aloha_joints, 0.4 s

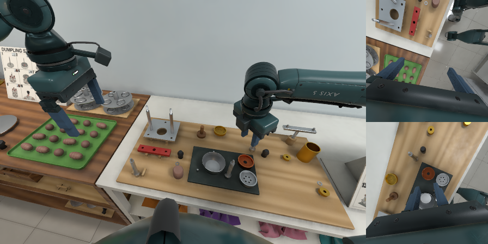R joints 98 53 -99 119 -96 95 -43, 406 -243 182, 7 -22 -97, -94 -33 1, 34. L joints 110 49 -90 108 107 -99 -39, 418 201 302, 1 0 -100, -99 17 -1, 110. Torso joints 406. Base. Camera 112 -8 539, 73 -7 -68, -9 -100 0
[1.911, 0.853, -1.572, 1.892, 1.860, -1.735, -0.679, 1.00, 1.715, 0.919, -1.729, 2.084, -1.670, 1.663, -0.758, 0.31, 0.406, 0.000, 0.000, 0.000]

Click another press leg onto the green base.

[1.914, 0.852, -1.571, 1.890, 1.862, -1.738, -0.679, 1.00, 1.676, 1.060, -1.753, 1.822, -1.604, 1.473, -1.648, 0.31, 0.405, 0.000, 0.000, 0.000]
